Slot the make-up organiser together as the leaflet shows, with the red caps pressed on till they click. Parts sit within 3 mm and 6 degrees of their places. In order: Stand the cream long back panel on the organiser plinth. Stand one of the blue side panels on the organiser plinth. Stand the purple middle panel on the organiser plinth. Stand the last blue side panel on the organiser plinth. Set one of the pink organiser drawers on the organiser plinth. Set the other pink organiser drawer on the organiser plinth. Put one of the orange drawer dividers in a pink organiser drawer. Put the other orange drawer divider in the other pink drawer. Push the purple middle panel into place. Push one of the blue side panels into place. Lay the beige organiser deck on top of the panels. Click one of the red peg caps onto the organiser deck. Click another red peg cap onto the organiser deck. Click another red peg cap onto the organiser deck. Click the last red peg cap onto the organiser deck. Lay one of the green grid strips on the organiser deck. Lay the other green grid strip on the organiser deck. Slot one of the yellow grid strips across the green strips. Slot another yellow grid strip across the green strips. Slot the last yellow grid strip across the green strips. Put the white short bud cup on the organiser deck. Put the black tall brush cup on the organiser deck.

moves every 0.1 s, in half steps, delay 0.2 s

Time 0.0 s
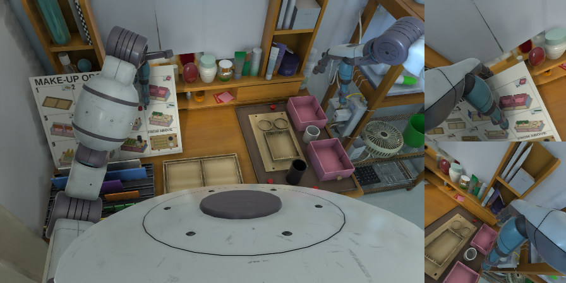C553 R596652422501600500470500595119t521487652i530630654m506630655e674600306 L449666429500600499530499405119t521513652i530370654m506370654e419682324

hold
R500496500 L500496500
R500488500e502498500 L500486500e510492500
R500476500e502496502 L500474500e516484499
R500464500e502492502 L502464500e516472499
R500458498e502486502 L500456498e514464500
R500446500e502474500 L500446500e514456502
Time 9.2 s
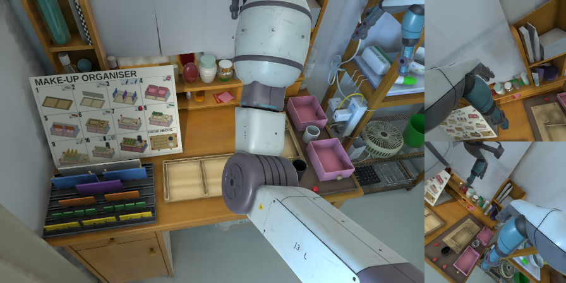C553 R602600393501600499461501592119t521486652i530630654m506630655e717499353 L532614434500600499538499408119t521513652i530370654m506370654e528625318

B498493501
hold
hold
hold
hold
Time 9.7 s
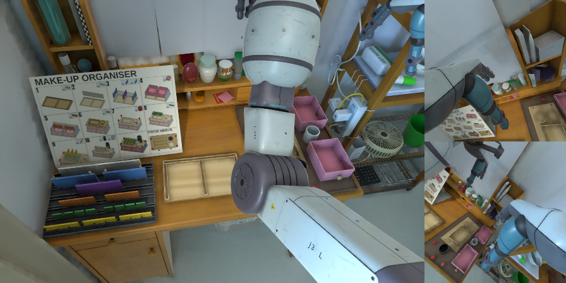C553 R605600393500600499461501592119t521486652i530630654m506630655e720499354 L535614433500600499539499408119t521513652i530370654m506370654e530625318

hold
hold
L486506490e473502486
L464516477500502500500e442504469
L437528464500504500500e406502446
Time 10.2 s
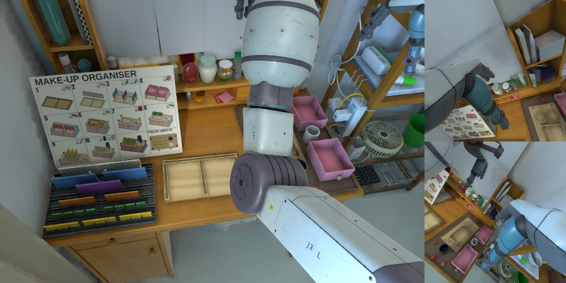C553 R605600393501600499461501592119t521486652i530630654m506630655e719499354 L534614433500600499538499408119t521514652i530370654m506370654e530625318

L421536452500506498500e400506433
L412540445500506498500e417518428
L414540445500506498500
L416540447
L416538447500504500500
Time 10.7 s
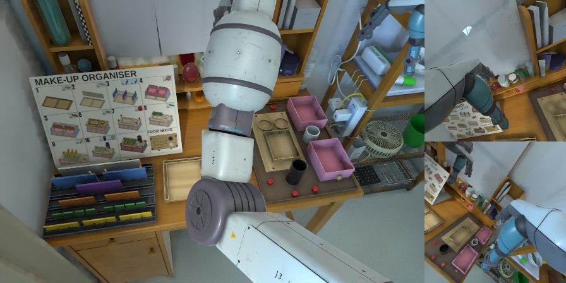C553 R604600393501600499461501592119t521486652i530630654m506630655e720499354 L516622422500600499535499406119t521514652i530370654m506370654e510627305

L416540447500506500500
L414540447500506500500
L414542447500506498500
L414542447
L414540447500504500500
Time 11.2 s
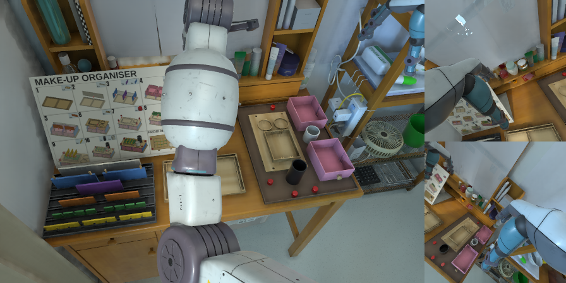C553 R604600393500600499461501592119t521486652i530630654m506630655e720499354 L492634407500600500529500404119t521514652i530370654m506370654e496635283

L416540447500506500500
L416540447500506500500
L414542447500504500500
L414542447500504500500
L416542447500506500500
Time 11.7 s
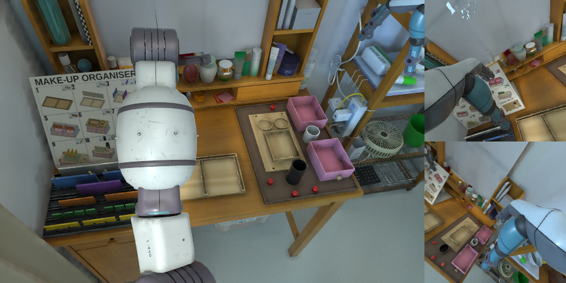C553 R604600393500600499461501592119t521486652i530630654m506630655e720499354 L469645393500600500525500403119t521514652i530370654m506370654e488638266

L416540447500506500500
L416542447500504500500
L416542447500504502500
L417544449500504502500
L424540454500504500500
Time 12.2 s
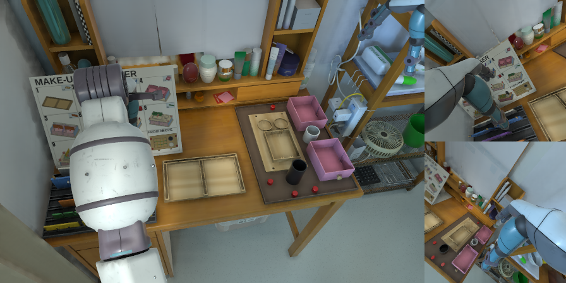C553 R604600393500600499461501592119t521486652i530630654m506630655e720499354 L449655380500600500521500402119t521514652i530370654m506370654e483638254

L432536458500504500500
L452530469500504500500
L468522479
L485510492
hold
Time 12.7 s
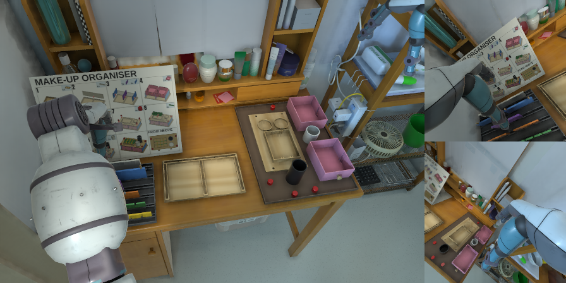C553 R604600393501600499461501592119t521486652i530630654m506630655e720499354 L431665369500600500517500401119t521514652i530370654m506370654e479636244

hold
L502500500
hold
hold
hold
hold
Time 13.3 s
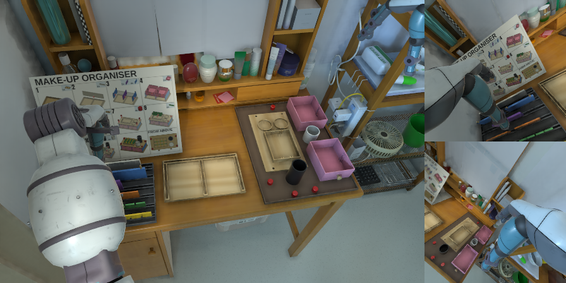C553 R604600393501600499461501592119t521486652i530630654m506630655e720499354 L431665368500600500517500401119t521514652i530370654m506370654e479636243

R518514497502498502500
R540530496504494501500
R566548493507490503500
R584560492509488505500
R594568491511486504500
R594568491511486504500
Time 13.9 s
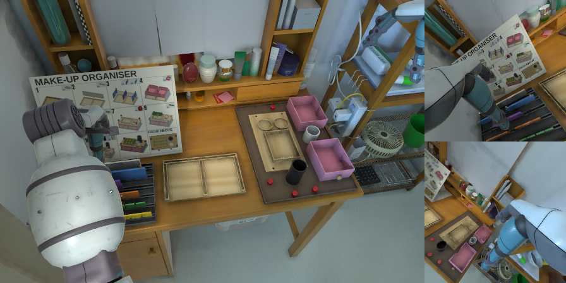C553 R614607392499600503456497590119t521486652i530630654m506630655e734509351 L431665368500600500517500401119t521514652i530370654m506370654e479636243

R591568489511486504500
R588566490511488502500
R574556492511490502500e590600433
R560546492509490503500
R552540494506492501500
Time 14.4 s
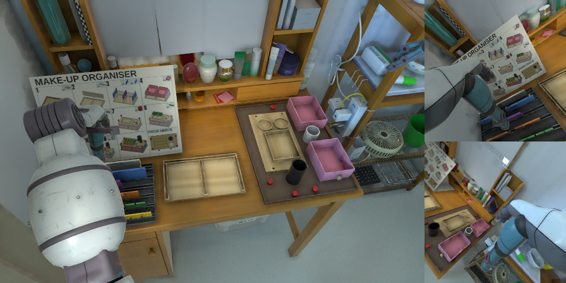C553 R636623391495599512446487583119t521486652i530630654m506630655e759532340 L431665368500600500517500401119t521514652i530370654m506370654e479636243

R546536497504494501500
R540532498504494501500e550650423
R536528496504494501500e538652421
R536526496504496501500e524620425
R536528496504496501500e517592428
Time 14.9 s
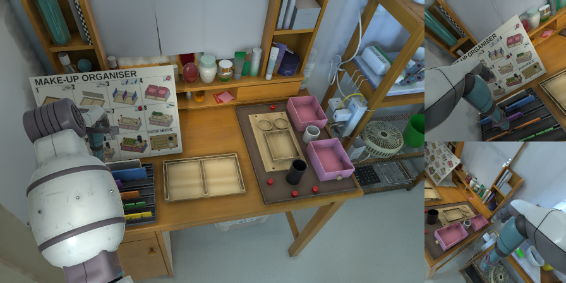C553 R649634389492598518440481578119t521486652i530630654m506630655e776565321 L431665368500600500517500401119t521514652i530370654m506370654e479637243

R540530496506494501500e515586419
R558548493509490503500e513586395
R559562488509490503500e510584389
R507554479509490503500e497562444
R443542473509492503500e484540513
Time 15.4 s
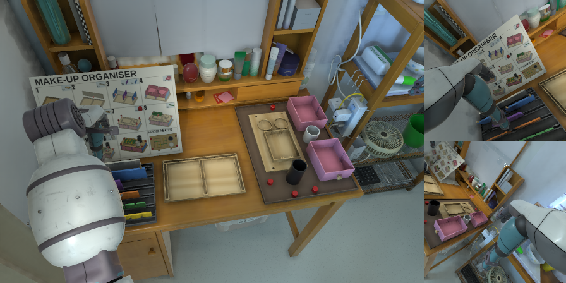C553 R661645388488597522435475572119t521486652i530630654m506630654e782596292 L431666368500600500517500401119t521514652i530370654m506370654e479637243

R417530475506494501500e476536542
R418522479502496502500e471546543
R424516480502496502500e465560536
R425516476502496502500e456578529
R421516474502496502500
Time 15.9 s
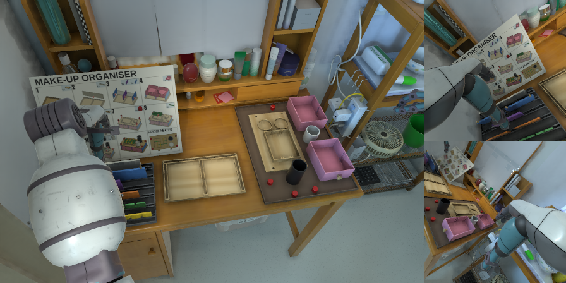C553 R647654382485595527432471567119t521486652i530630654m506630654e775609299 L430665369500600500517500401119t521514652i530370654m506370654e479636243

R409518476503496504500
R399522474505494503500
R394524471504494501500
R394522471504494501500
R394520471
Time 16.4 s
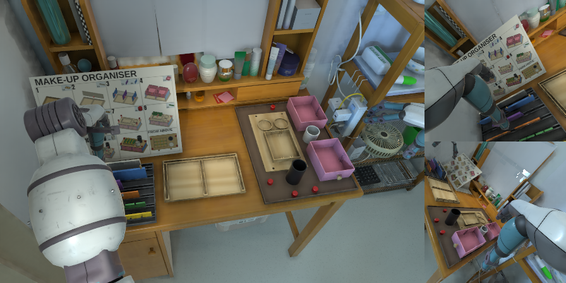C553 R626658376483594529430468563119t521486652i530630654m506630654e760632303 L431665368500600500517500401119t521514652i530370654m506370654e479636243

R394522471502496502500
R394522471505494503500
R396524470505494503500
R400522472504494501500
R407520475504496501500
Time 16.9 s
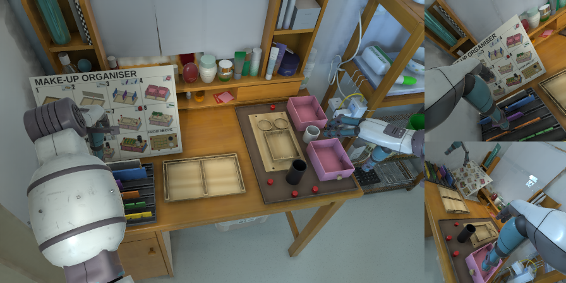C553 R597664369481593531427465559119t521486652i530630654m506630654e732658305 L431665368500600500517500401119t521514652i530370654m506370654e479636243

R428516479502496502500e435530496
R451512486e459518498
R474504492502498502500e480508499
hold
hold
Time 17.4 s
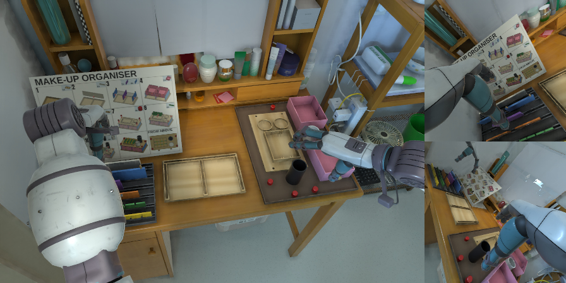C553 R575669363479592533425463555119t521486652i530630654m506630654e711669304 L431665368500600500517500401119t521514652i530370654m506370654e479636243

hold
R500516500t500501500i500499500m500499500 L488514504t500499500i500501500m500501500
R500534500t500504501i500496501m500496500 L477532510t500496501i500504501m500504500
R500552500t500507501i500493501m500492500 L466554518t500493501i500507501m500508500
R500556500t500509501i500491501m500490500 L457568523t500491501i500509501m500510500
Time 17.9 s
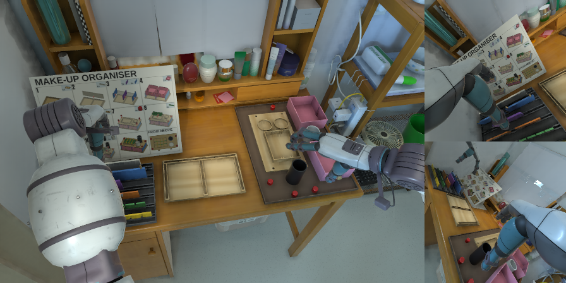C553 R574670363478592534425462555119t521487652i530629654m506630654e711669303 L430666369500600500517500401119t521513652i530371654m506370654e479636244

R500548500t500510500i500490500m500489500 L459574521t500490500i500510500m500511500
R500532500t500511500i500490500m500489500 L468566515t500489500i500510500m500511500
R500514500t500511500i500490500m500489500 L479552509t500489500i500510500m500511500
Rt500511500i500490500m500489500 L488534504t500489500i500510500m500511500
Rt500511500i500489500m500489500 L496518501t500489500i500511500m500511500
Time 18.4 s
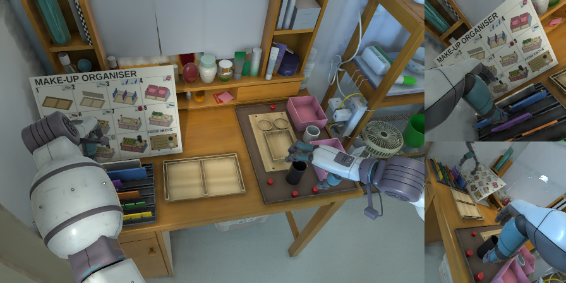C553 R574682363479592534425462555095t522500653i530615655m506616654e713670297 L421683373501600500517500401095t522500653i530385655m506384654e481636253

Rt500511500i500489500m500489500 Lt500489500i500510500m500511500
Rt500511500i500489500m500489500 Lt500489500i500511500m500511500
Rt500510500i500489500m500489500 Lt500490500i500511500m500511500
Rt500509500i500489500m500489500 Lt500491500i500511500m500511500
Rt500509500i500489500m500489500 Lt500491500i500511500m500511500
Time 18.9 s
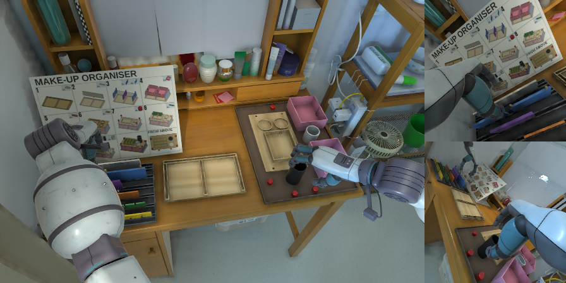C553 R574682362478592534425462555061t522517653i530598655m506599655e713670297 L419687374500600500517500401061t522483653i530401655m506402655e482637254

Rt500509500i500494500m500495500 Lt500491500i500511500m500511500
Rt500508500i500495500m500495500 Lt500491500m500511500
Rt500506499i500493499m500497499 Lt500490500i500506500m500505500
Rt500499500i500498500m500499500 Lt500501500m500501500
Rt500501500m500499500 Lt500493498i500509498m500503499
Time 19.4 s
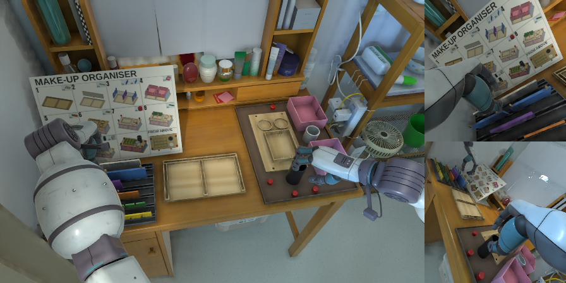C553 R574683362478592534425462555035t522530653i530585655m506586655e713670297 L419687374500600500517500401031t522469653i530418655m506419655e482637254

Rt500506499i500497499m500498500 Lt500499500i500502500m500502500
Rt499500500i500501500m500499500 Lt500496500
Rt500499500 Lt500498501
Rt500497501 Lt500492498i500505498m500503499
Lt500499500i500500499m499500500
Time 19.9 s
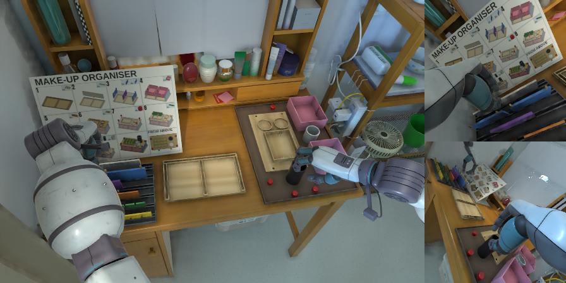C553 R574683362478592534425462555025t522535652i530580654m506582654e713670297 L419687374500600500517500401020t522463653i530423655m506423654e482637254

Li500499500m500499500
hold
hold
L496516501
L494534501
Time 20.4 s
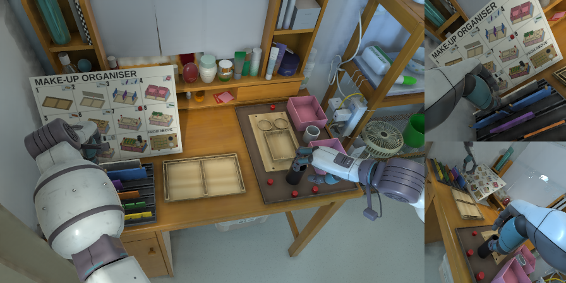C553 R574683362478592534425462555030t521532653i530583655m506583654e713670297 L419687374500600500517500401018t522461653i530423654m506422654e482637254

R500502500 L494548501
L494548501500502502500
L496542501
L500532500500500500500t500499500i500501500m500502500
L500518500t500496500i500505500m500505500
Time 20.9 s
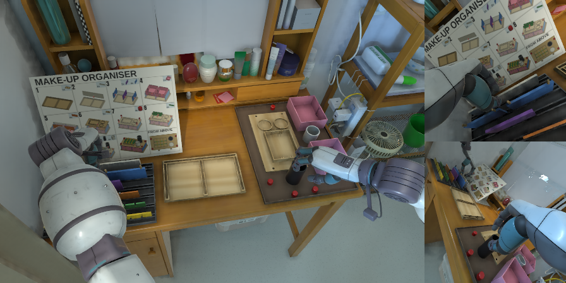C553 R574683362478592534425462555030t521532653i530583655m506583654e713670297 L418696374500600500516500401018t522461653i530423655m506422654e484638256

L500508500
Lt500496500i500505500m500505500
Lt500496500i500505500m500505500
Li500505500m500505500
Lt499496500i500505500m500505500
